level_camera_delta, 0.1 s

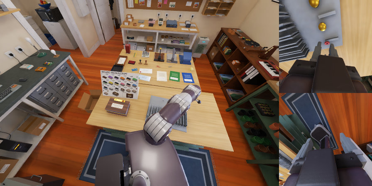R 380 615 -432, 1 100 -1, -41 0 -91, 94. L 473 868 485, 0 100 0, 65 0 76, 29. Base. Head 80 53. Camera 921, 0 80 60, 100 0 0

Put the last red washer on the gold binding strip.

R500500500500500500500 L507512500500489500500 B500500500
